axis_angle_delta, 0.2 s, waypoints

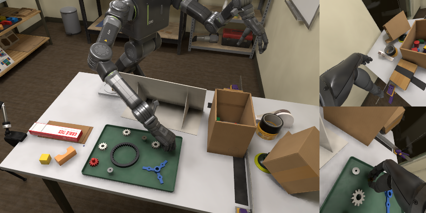R 557 -469 41, 0 0 -100, 95 33 0, 6, tips 14 36 124, 24 57 126, 6 57 125, -10 40 62, -21 40 55. L 622 83 351, 0 0 -100, -100 0 0, 96, tips 15 12 123, 21 -106 124, 4 -106 125, -13 -107 122, -28 -104 102. Base. Camera 936 -982 871, -47 57 -67, 76 65 2

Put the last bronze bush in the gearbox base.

right position: -1.0 0.4 5.4; rotation: 0.02 0.02 1.00 4.0; gripper: 0.0; thumb: 0.2 0.9 -0.2; index: -0.2 -0.6 -0.2; middle: 0.0 -0.3 -0.1; ring: 0.0 0.0 -0.3; little: 0.0 0.0 -0.2
left position: 0.0 0.0 0.0
base: 0.0 0.0 0.0
